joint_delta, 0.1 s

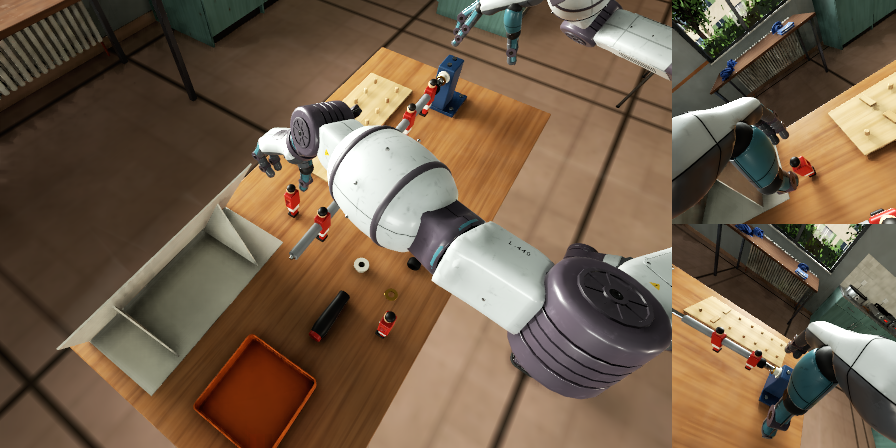R joints 112 33 -48 120 56 -115 63, 689 -75 1064, 0 0 -100, 100 0 0, 119, tips 21 -14 152, 30 130 154, 6 130 155. L joints -25 123 56 83 91 -49 27, 897 457 958, 0 0 -100, -100 0 0, 63, tips 21 -16 153, 34 -100 155, 9 -100 154. Torso joints 289. Camera 502 851 1619, 30 -45 -84, -82 -57 1

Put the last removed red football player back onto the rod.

L498499502499505502489499t500499500i500500500m500500500
